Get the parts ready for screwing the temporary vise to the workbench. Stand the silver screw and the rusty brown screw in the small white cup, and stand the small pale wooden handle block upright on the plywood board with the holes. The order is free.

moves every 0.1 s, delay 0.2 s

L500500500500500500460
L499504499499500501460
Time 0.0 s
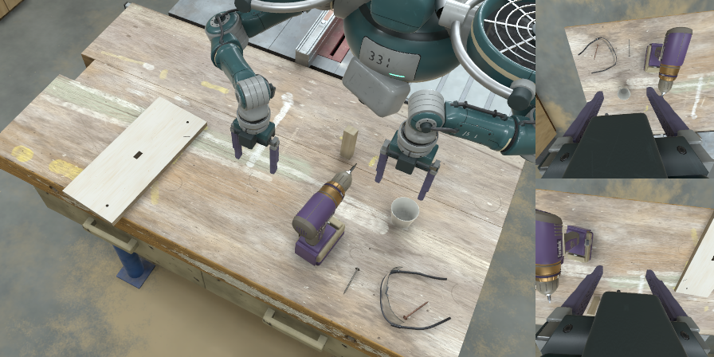C556 R489766438500600500411500546080e473716491 L563742406500600500411500546080e617697405

L496511498498500501460e502499500
L493524496496501502500e503503500
L490535493494501504500e503509499
L488546491492501505460
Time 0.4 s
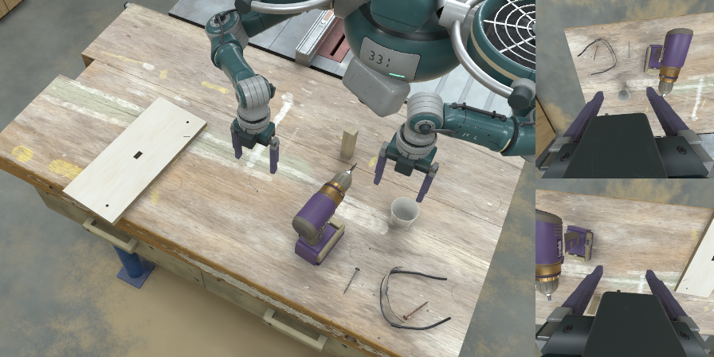C556 R489766438500600500411500546080e473716491 L563745406499600498411500546076e617697405

L485550489491501506460
L484553489491502506500
L485554490491502506500
L488556491492501505500
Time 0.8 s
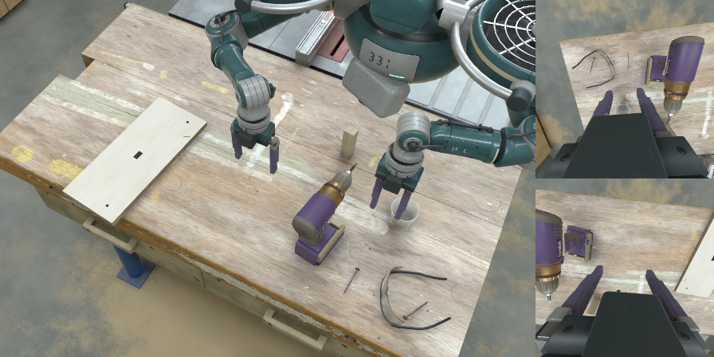C556 R489766438500600500411500546080e473716490 L558762402494599488412500547040e618703405

L489557492492501505500
L489557492492501505500
L489556492492501505500
L489553492493501504500
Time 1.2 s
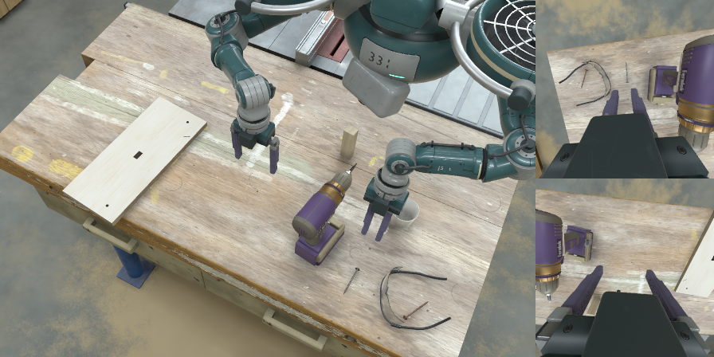C556 R489766438500600500411500546080e473716490 L553783399488597478413500549022e616714407

L491550493493501504500
L493542494495501503500
L495532495496500503500
L497519496
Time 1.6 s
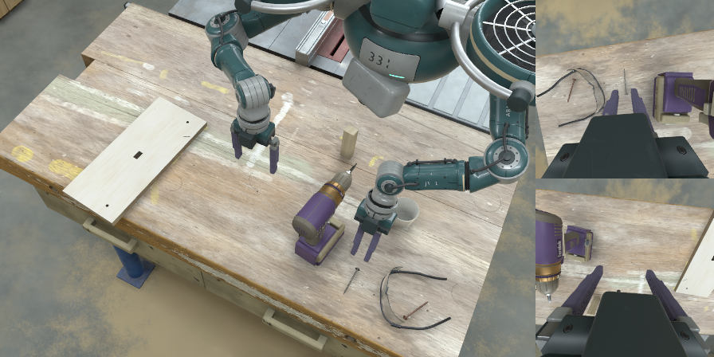C556 R489766438500600500411500546080e473716490 L550802396483594470414500550022e612725411

L499509498
hold
hold
L499501501
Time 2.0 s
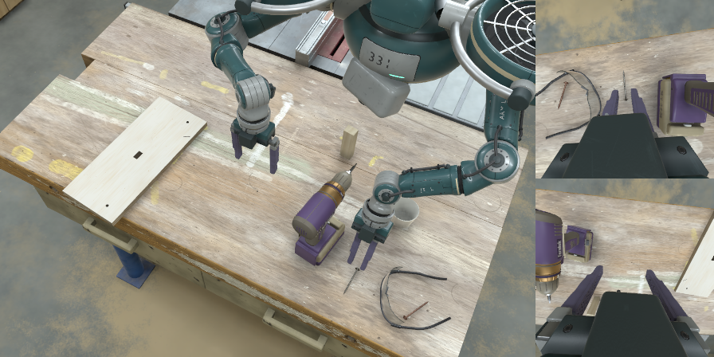C556 R489766438500600500411500546080e473716490 L549809395481593468414500550022e611730414

L500508501
L500517501
L500527500
L499532500
L500531500
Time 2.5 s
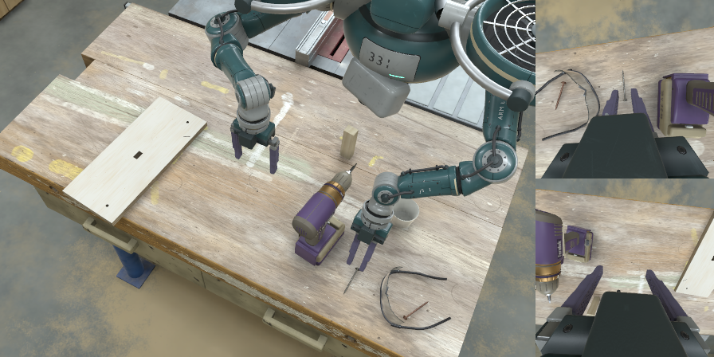C556 R489766438500600500411500546080e473716490 L549812395481593468414500550022e610732415

L501524500
L501514499e493503506
L501507499
L500502499
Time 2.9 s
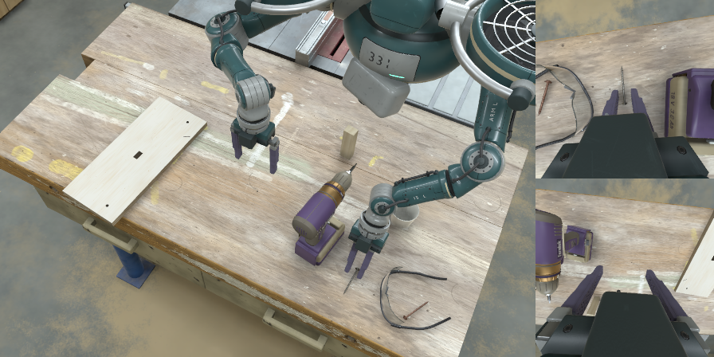C556 R489766438500600500411500546080e473716490 L549823395481593468414500550022e606737419

hold
hold
L500500500500500500478
hold
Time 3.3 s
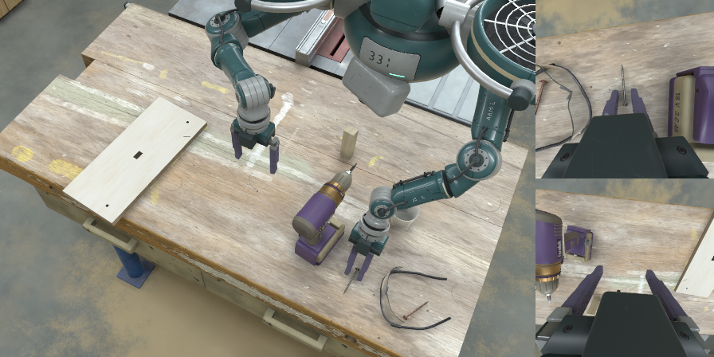C556 R489766438500600500411500546080e473716491 L549825394481593468414500550022e605737420

hold
hold
hold
hold
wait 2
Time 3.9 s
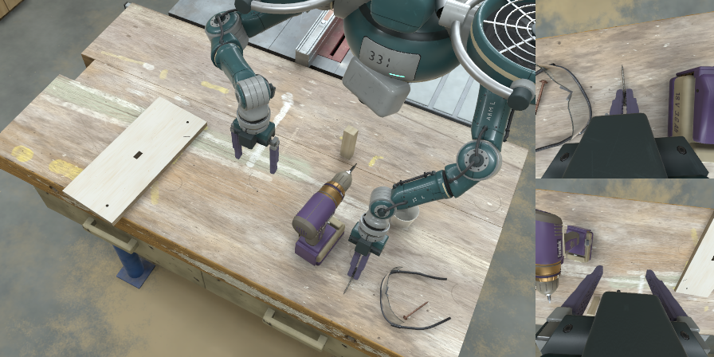C556 R489766438500600500411500546080e473716491 L549825394481593468414500550004e605737420

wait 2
L499493500
L499485500
L500473500
L501467500
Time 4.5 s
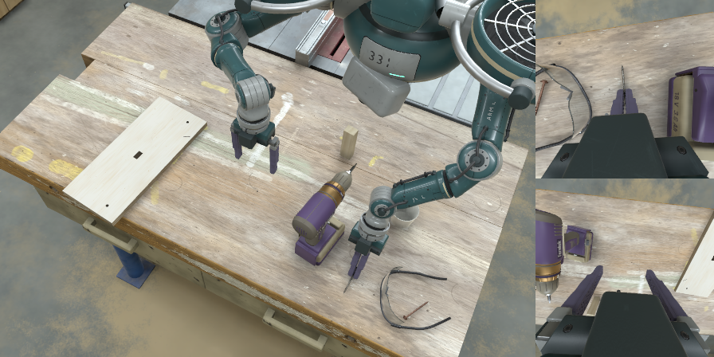C556 R489766438500600500411500546080e473716491 L549824395481593468414500550003e605737419

L502469500
L501477500
L501488501
L500495500
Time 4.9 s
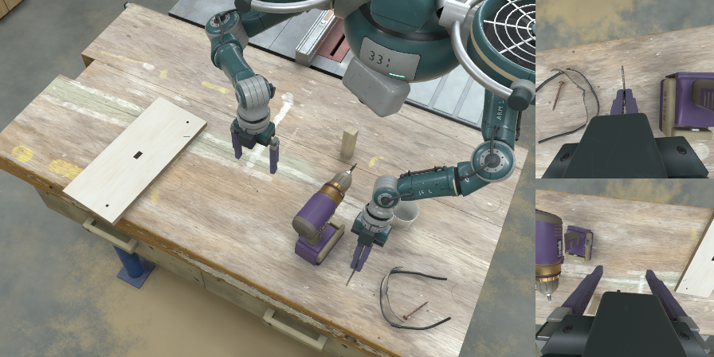C556 R489766438500600500411500546080e473716491 L549812395481593468414500550003e610732415

L500499500
hold
hold
L504498504503500498500
L509495509507500496500
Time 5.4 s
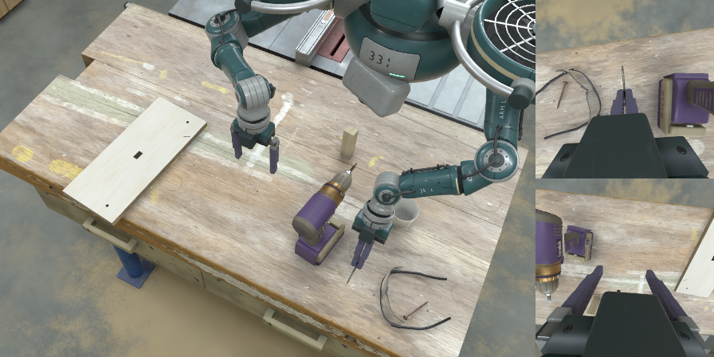C556 R489766438500600500411500546080e473716491 L549810395481593468414500550003e611731414

L516490516513500492500
L522486523519499489500
L528481530525499486500
L531479536529499484500e501484492
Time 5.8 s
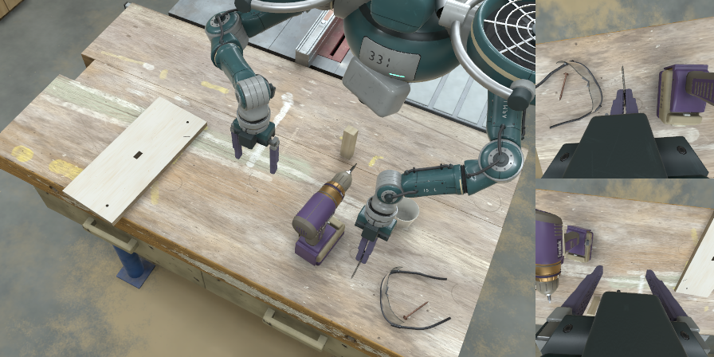C556 R489766438500600500411500546080e473716491 L553808399487597478414500550003e612729413

L533480538531499483500
L533482538531499482500
L533485538532499481500
L532486537531499481500
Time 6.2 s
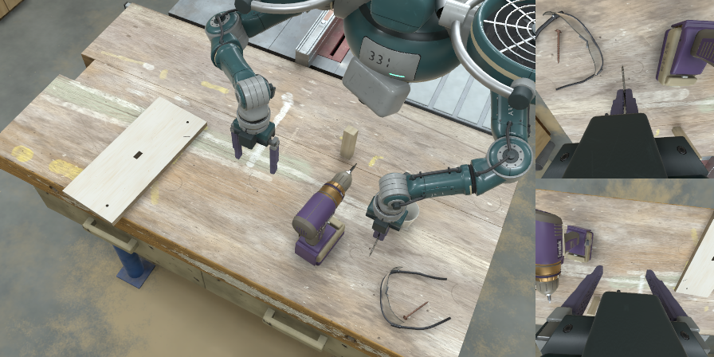C556 R489766438500600500411500546080e473716491 L564801412506599514413499548003e613724410

L531489535529499483500
L528491530525499485500
L522493523520499488500
L515494515514500491500
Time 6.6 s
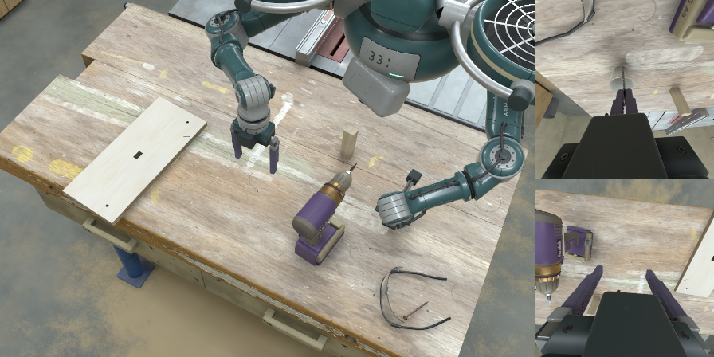C556 R489766438500600500411500546080e473716491 L576796425526583549412499547003e610725411

L508497508507500495500
hold
hold
hold
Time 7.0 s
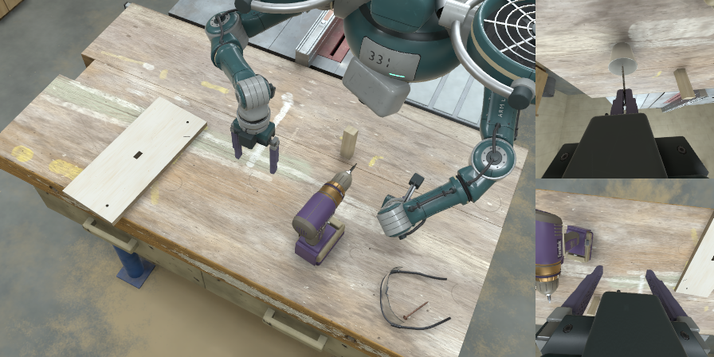C556 R489766438500600500411500546080e473716490 L581794430533571563411500546003e607728413

L504501506
L508504513
L511514518
L511524517
L507532511
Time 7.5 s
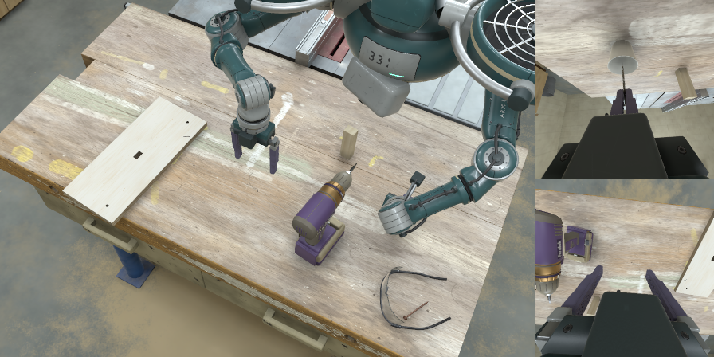C556 R489766438500600500411500546080e473716491 L582794433533571562411501546003e609729413

L503535504
L499531500500500501500
L499524500
L499514500
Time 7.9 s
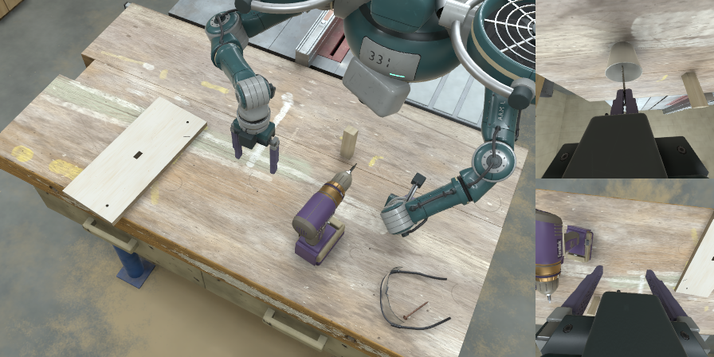C556 R489766438500600500411500546080e473716490 L585805437533570563411501546003e609734417

L500507500499500500515
L500503499499500500514
hold
L500500499500500500500
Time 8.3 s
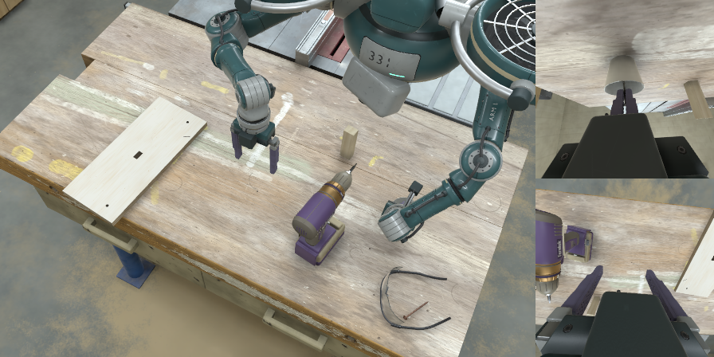C556 R489766438500600500411500546080e473716490 L585811437533570563411500546003e606737419

L500500500
hold
hold
hold
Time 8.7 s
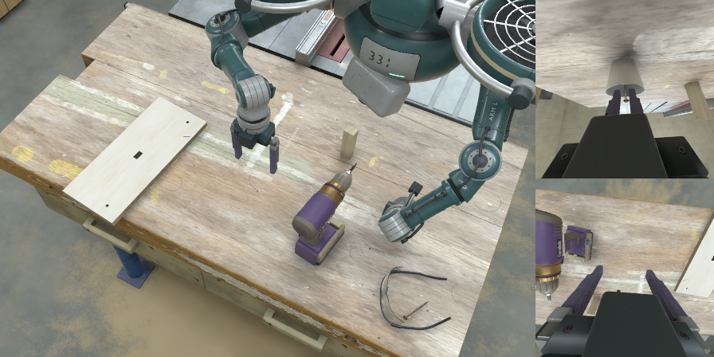C556 R489766438500600500411500546080e473716491 L585812437533571563411500546017e605737420

R507501505501500499482 L498492498
R516502511503501498500 L496482494
R529505520506501496500e499499501 L493469487500500501500e505482486
R539508528509502495500e500501500 L492463480498501502505
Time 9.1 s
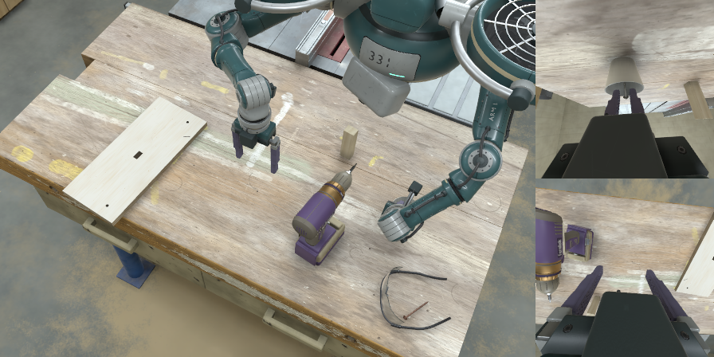C556 R490766439501600501411500546080e473716491 L584810437533571563411500546017e606737419

R547510535510502493500e501504500 L493469465494504508500
R551513539511502492500e502506500 L495480451488507515500
R551516542512502492500e503509500 L497493440483510520500
R550520542512502492500e505514500 L497501435480512522500
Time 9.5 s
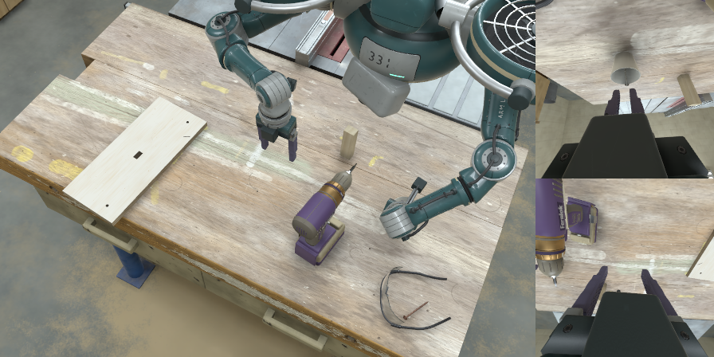C556 R505769450507599511412501548062e473717491 L582799427530576558413497549020e608729414

R550524540512502493500e509521498 L497510432479513521500
R551526535511502493500 L497514431478514521500
R550528533511502493500 L498518432477514519500
R549530533511502493500 L499521435477514518500
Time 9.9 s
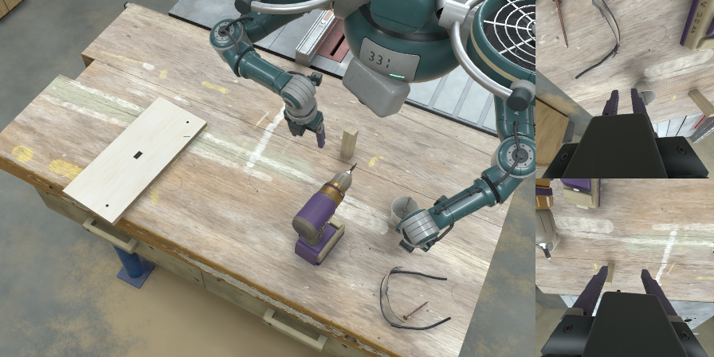C556 R523777465515596525414500551062e475721491 L581799403514593533423489563022e616723410

R546530532510502494500 L498521440478512515500
R541528528509502494500 L498520446481511513500
R531522522506502496500 L498516460485508509500
R522515515504501497500 L499512472489506506500
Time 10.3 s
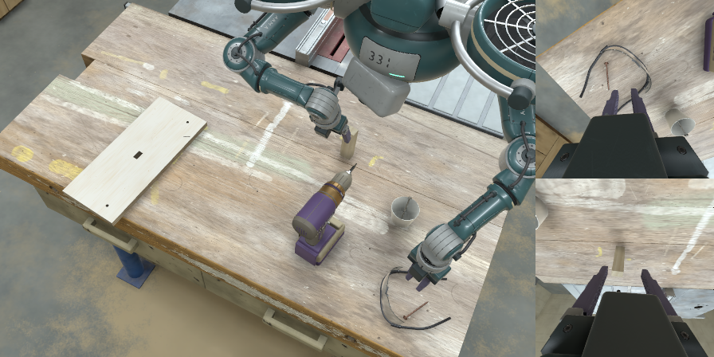C556 R541788478523590538415500553062e482732489 L581807379496600504437494578022e621723410

R512508508 L500507485493503504500
R505503503501500499500
hold
hold
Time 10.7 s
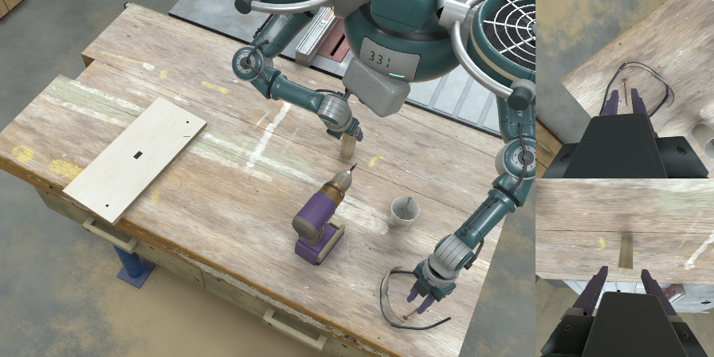C556 R548794483527587542416500554062e487738489 L581810370488599492444500583022e620726411

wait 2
R501505502 L499508500
R503511505 L498516500
R506521511 L497527500
R509527514500501500500 L497531499
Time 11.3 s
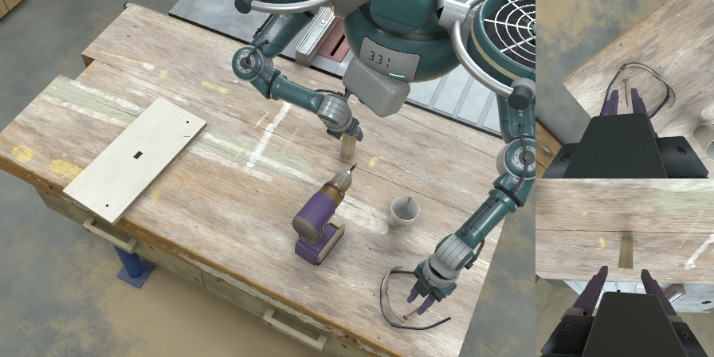C556 R548794483527587542416500554062e487738490 L581811370488599492443500583022e620726412

R509527515 L498528500
R508523512 L500520501
R506519509 L502513502e460506514
R505516508 Le467502511
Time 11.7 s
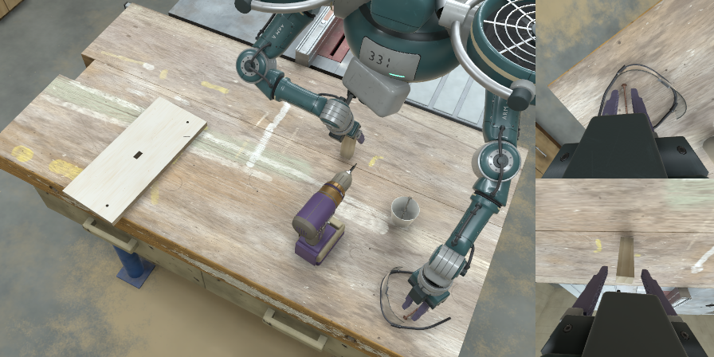C556 R551803488527586542416499554062e489742493 L580821370488599492443499582022e609732415

R503512506
R503507503 L502500499
L501500499500500499500
hold
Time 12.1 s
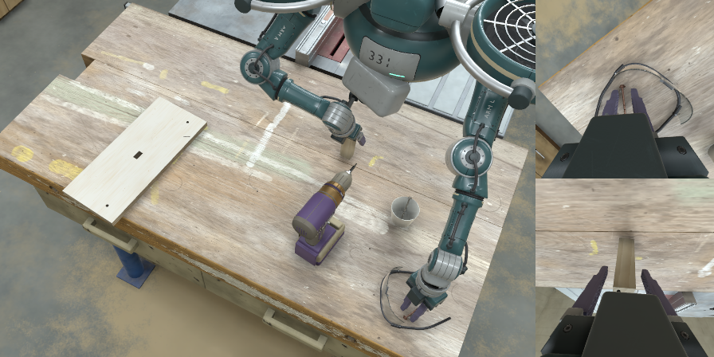C556 R553809491527587542416500554062e491744495 L580825370488599492444500583022e598733419

L501500500
hold
hold
L499501500499500501500e494501503
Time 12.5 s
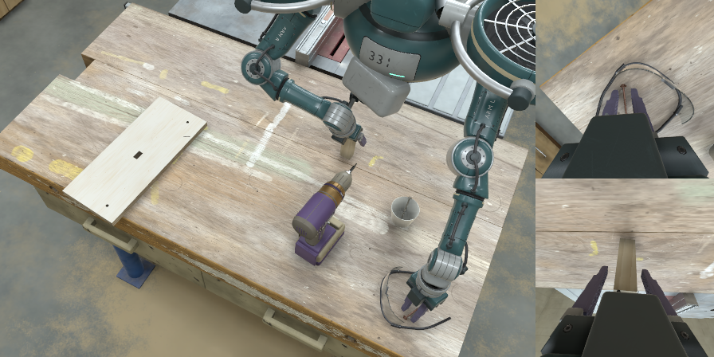C556 R553810491527587542416500554062e492745495 L580825370489599492444500583022e599733419

R500500500500501499500 L499502499499500502500e491501504
R501501499 L500503499498500503500e492502504
L501505500498500504500e498503502
R502500499 L501504500e501502502
Le502502500
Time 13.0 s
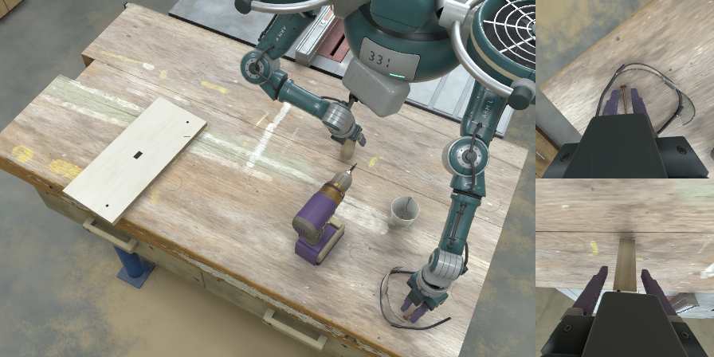C556 R553810491528586542417500555062e491745495 L580825370487599491443500582022e597734420

hold
R500500500500500500460 L500503500500500500479
R499500500500500500460
R499500500500500500460
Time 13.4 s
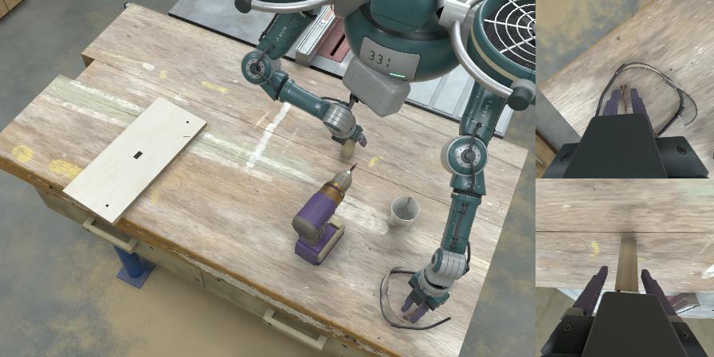C556 R554810491528586542417500555062e492745495 L580826370484598490443500582021e596734420

hold
R500499500500500500460
R500499501500500500460
R500500501500500500464
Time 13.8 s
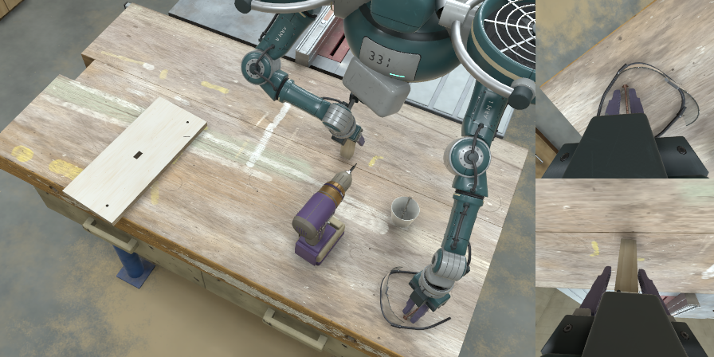C556 R554810491528586542417501555045e492745495 L581826369485598489443500582012e598734420

hold
hold
hold
R499492501
R499486501
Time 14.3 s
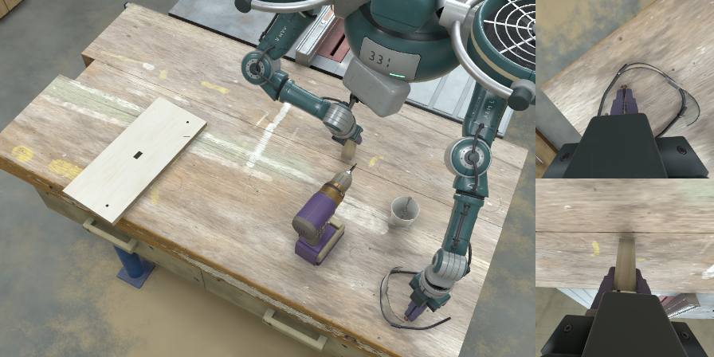C556 R554810491528586542417501555031e492745495 L581826369485598489443500582003e598734420

R499487501
R499494501
hold
hold
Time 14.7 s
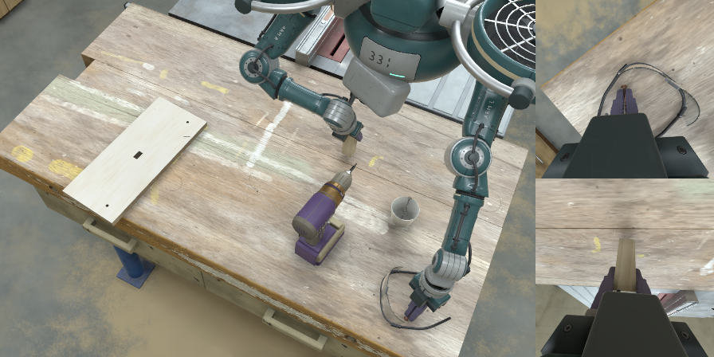C556 R554806491528586542417501555031e490744495 L581826369485598489443500582003e598734420

hold
hold
hold
R499500502
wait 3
R499499501 L499502503
R499494501e500496500 L499498503e496496502
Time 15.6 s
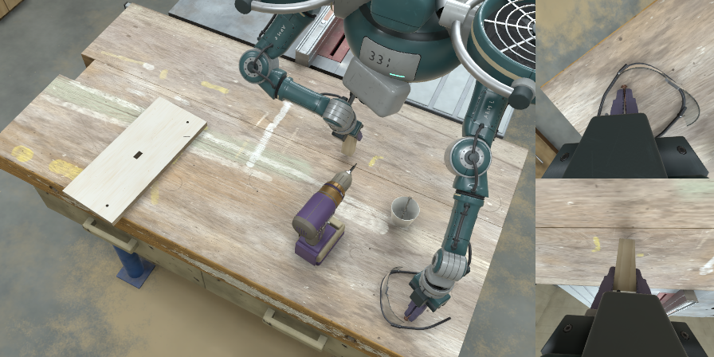C556 R554806491528586542417501555031e490744495 L581826369485598489443500582003e598734420

R500486501e500488500 L499489503e495488502
R500478500e500480499 L500479502e496479501
R500472499e500474499 L500471500e498473500
R500471500e500473499 L500470501e500472499
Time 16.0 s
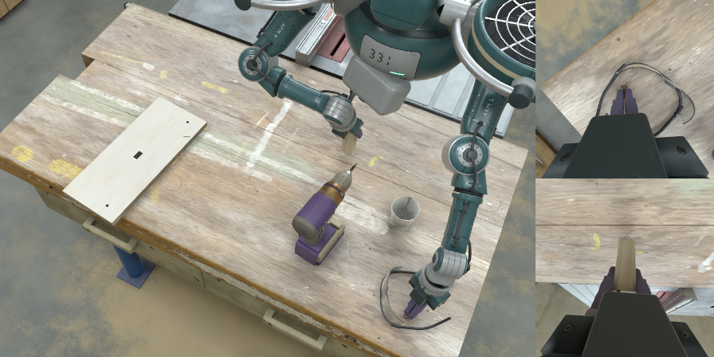C556 R554803492528586542417501555031e490742495 L580823370484598490444500583003e597733420

R500474500e500474500 L500473501e501474499
R500481500e501477500 L500480501e503478500
R500490500 Le503488500
L501497500
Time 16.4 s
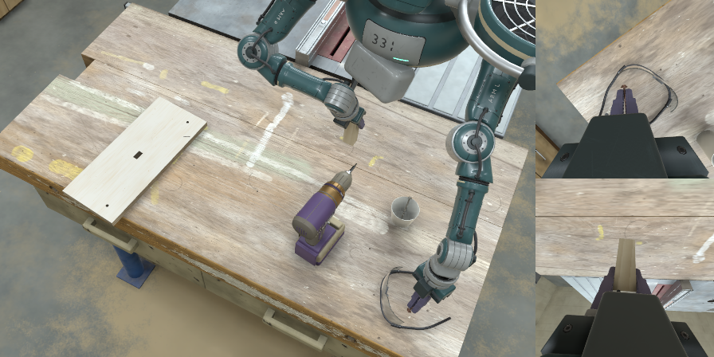C556 R553793491528586542417500555031e490732495 L580813370484598490444499583003e596722420

hold
hold
hold
hold
